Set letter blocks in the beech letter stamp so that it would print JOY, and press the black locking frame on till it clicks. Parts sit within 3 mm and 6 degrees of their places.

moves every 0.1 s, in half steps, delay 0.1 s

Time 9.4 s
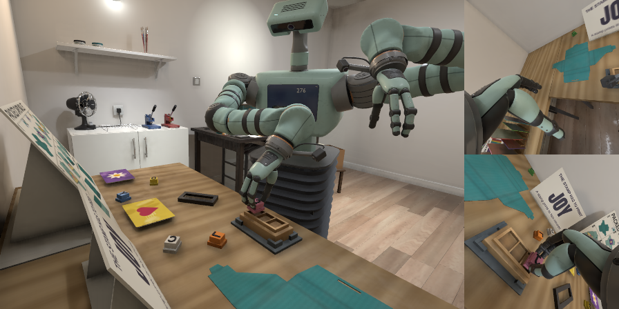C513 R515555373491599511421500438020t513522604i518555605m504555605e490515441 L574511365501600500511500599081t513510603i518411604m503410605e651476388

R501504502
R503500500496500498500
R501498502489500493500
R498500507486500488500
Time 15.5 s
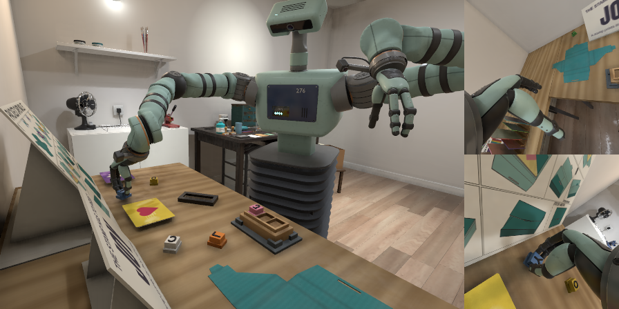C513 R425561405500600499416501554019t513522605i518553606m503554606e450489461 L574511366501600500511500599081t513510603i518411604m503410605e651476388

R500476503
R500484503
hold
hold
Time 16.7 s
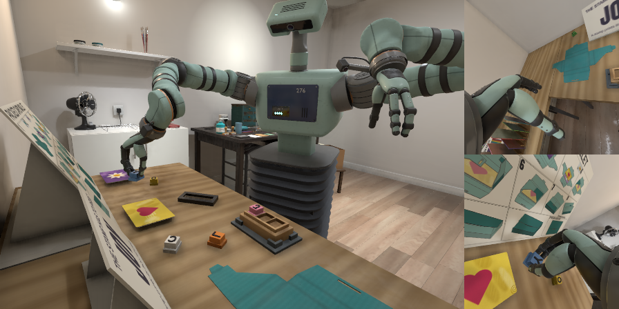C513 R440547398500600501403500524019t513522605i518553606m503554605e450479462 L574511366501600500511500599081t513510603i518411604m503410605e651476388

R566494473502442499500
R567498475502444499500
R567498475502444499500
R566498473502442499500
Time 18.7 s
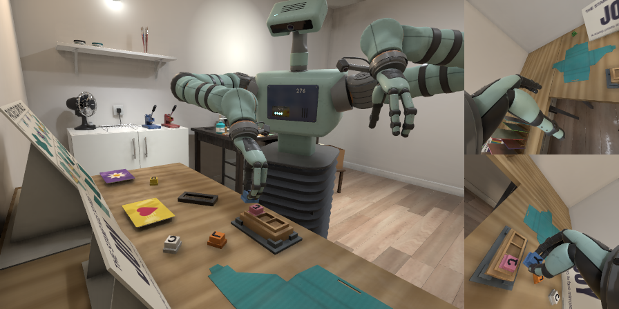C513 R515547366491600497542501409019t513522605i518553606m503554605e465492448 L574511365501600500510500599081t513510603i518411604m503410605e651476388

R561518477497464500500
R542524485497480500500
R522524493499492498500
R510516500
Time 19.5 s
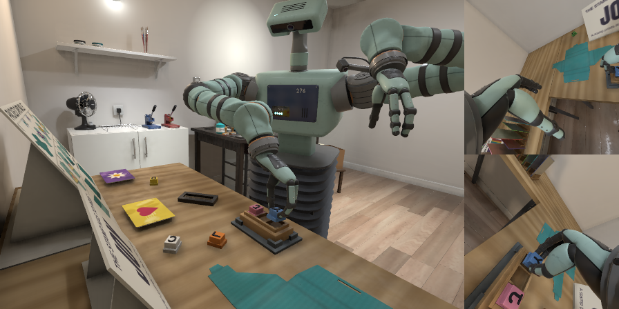C513 R525554362492600494558500419019t513522605i518553606m503554605e473499443 L574511365501600500511500599081t513510603i518411604m503410605e651476388

hold
hold
R497500502500500503500
R497504502498498504500
R500506503497498505500
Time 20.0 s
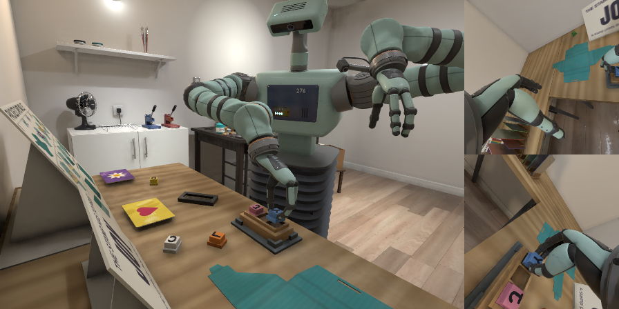C513 R525555362491599494559500419019t513522605i518553606m503554605e473499443 L574511365501600500511500599081t513510603i518411604m503410605e651476388

R501508504
R501504504500500500500t502507498m500498499
R501500504503500495500
R500500503507500487500
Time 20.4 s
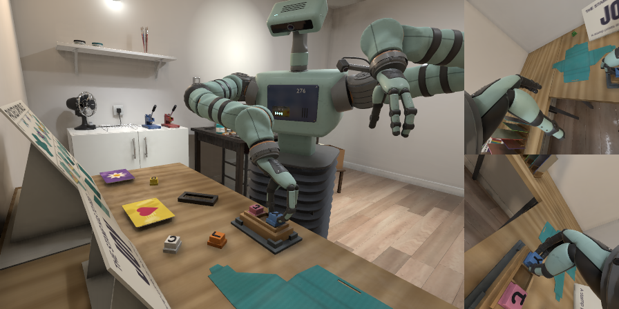C513 R525557362491599494559500419019t514522605i518553606m503554605e474500443 L574511365501600500511500599081t513510603i518411604m503410605e651476388

R496502501510500484500
R496504501508500488500
R496502501505500493500t501505499i499496499m500499500
Rt500502500i500499500
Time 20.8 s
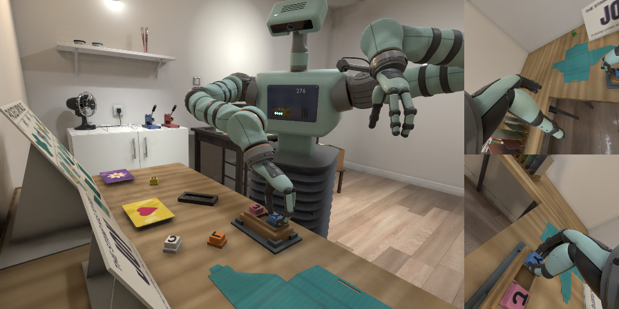C513 R525558362500600501559500419019t514522604i518553606m503554605e475503444 L574511365501600500511500599081t513510603i518411604m503410605e651476388

R500496503t500499500i500501500m500501500
R500494503t500499500i500501500
Rt500498500i500502500m500502500
Rt500498500i500502500m500503500
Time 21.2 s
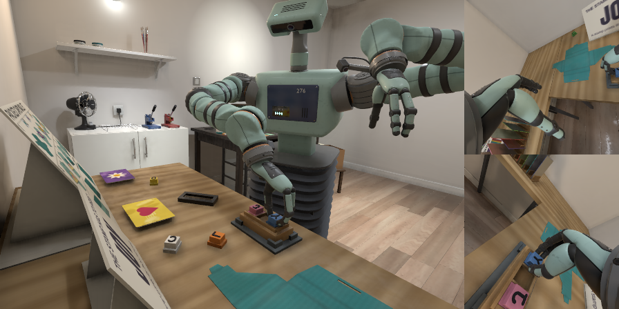C513 R525558361500600501559500419023t513520605i518555606m503556605e475503443 L574511365501600500511500599081t513510603i518411604m503410605e651476388

Rt500495500i500507500m500506500
Rt500494500i500510499m500508500
Rt500496500i500507499
hold
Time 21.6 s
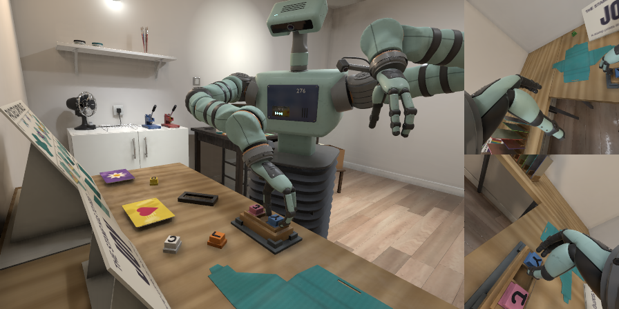C513 R525558361500600501559500419036t513515605i518564606m503563605e475503443 L574511365501600500511500599081t513510603i518411604m503410605e651476388

hold
R490482513
R477468523
R460468537500502500500
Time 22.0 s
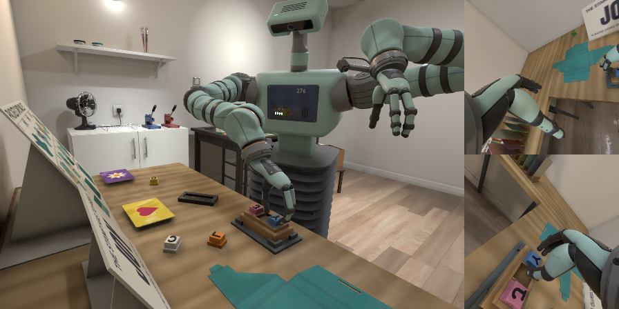C513 R522554364500600500559500419037t513514605i518564605m503564606e471501445 L575511365501600500511500599081t513510603i518411604m503410605e651476388

R444476552500504500500
R430486566500508500500e425484554
R419494575502510499500e421484571
R413496580502510499500
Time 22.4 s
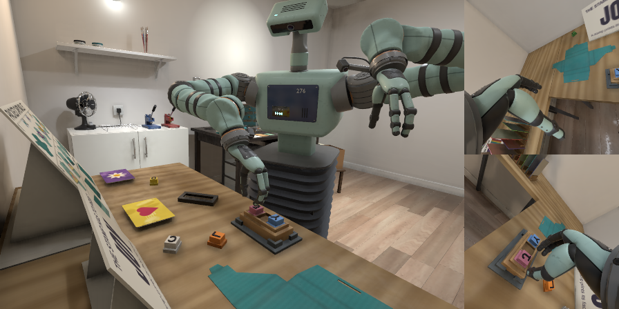C513 R507552377500600500554500416037t513514605i518564605m503564606e454497457 L574511365501600500511500599081t513510603i518411604m503410605e651476388

R411496581502512499500
R409498582503512500500
R409498582503510500500
R409496582502510499500
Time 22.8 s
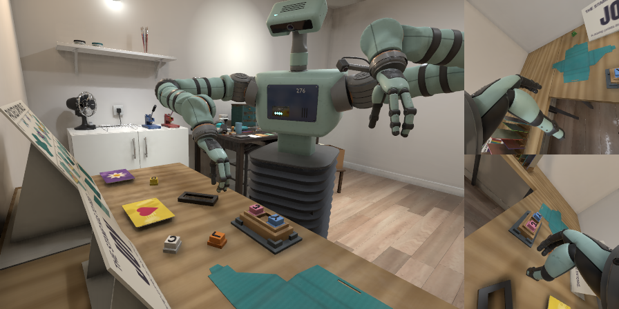C513 R487551394500600500547500412037t513514605i518564605m503564606e440495478 L574511366501600500511500599081t513510603i518411604m503410605e651476388

R409496582502512499500
R408498581503512500500
R408498581503512500500
R409498582501512502500
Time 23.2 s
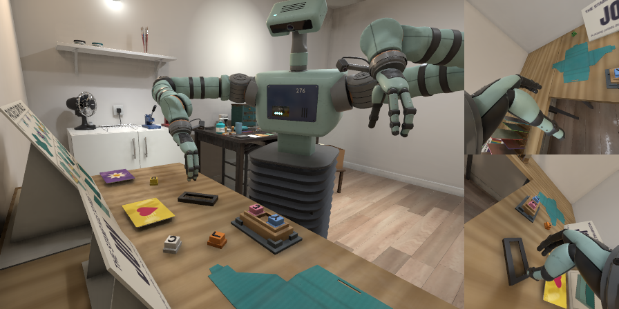C513 R467551411501600500539500408037t513514605i518564605m503564606e433491500 L574511366501600500511500599081t513510603i518411604m503410605e651476388

R410498579500512500500
R411500578502512499500
R416502574503510500500
R429510564501508502500
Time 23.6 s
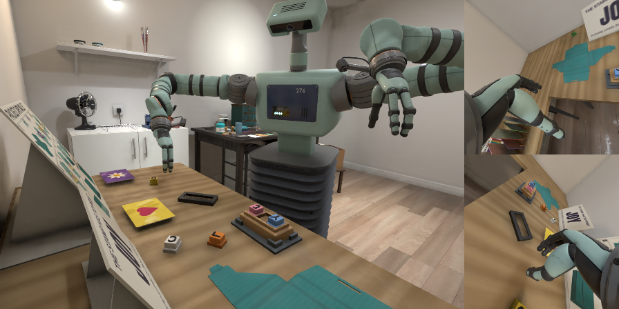C513 R448552428501600500531500405037t513514605i518564605m503564606e433485520 L574511366501600500511500599081t513510603i518411604m503410605e651476388

R443520553500506500500e507488538
R460528537500504500500
R476530521
R492520509
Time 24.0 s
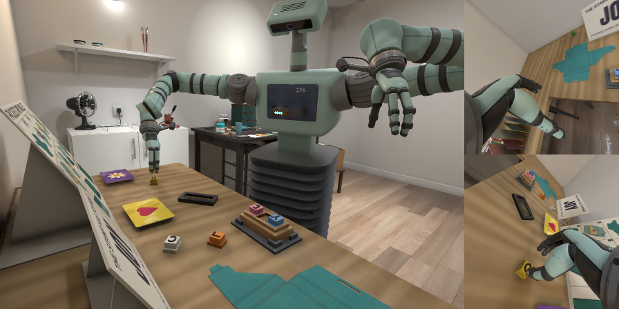C513 R438558437501600500528500404037t513514605i518564605m503564606e434484525 L574511366501600500511500599081t513510603i518411604m503410605e651476388

R500506503
R501500502
hold
hold
hold
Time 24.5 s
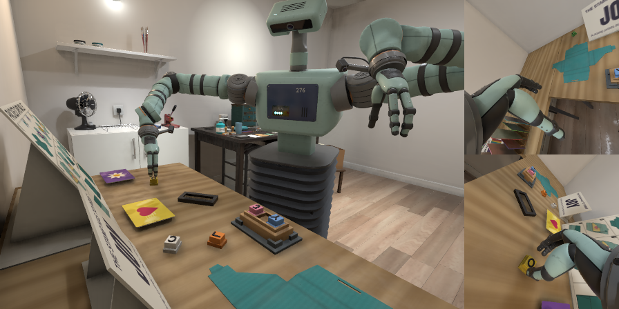C513 R437559437501600500528500404037t513514605i518564605m503564606e434485525 L574511366501600500511500599081t513510603i518411604m503410605e651476388

hold
hold
R503496500
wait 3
R500510500
R500522500
R500524500
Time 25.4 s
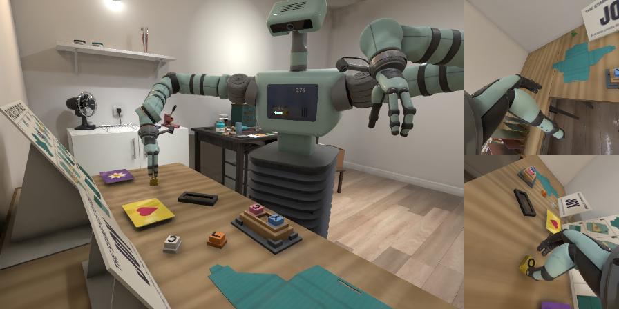C513 R437562437501600500528500404037t513514605i518564605m503564606e434487525 L574511366501600500511500599081t513510603i518411604m503410605e651476388

R502518499t499504500i499497500m500497500
R503510500t499506500i499495500m500494500
R501506502t500506500i500495500
Rt500505500i500495500m500494500
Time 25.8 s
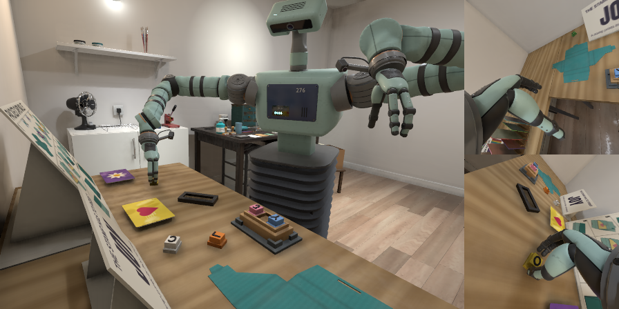C513 R437565436501600500528500404030t512518605i517561605m503560606e434489524 L574511366501600500511500599081t513510603i518411604m503410605e651476388

Rt500505500i500495500m500494500
Rt500505500i500495500m500494500
Rt500500499i500495500m500499500
Rt500503499i500499499m500498499
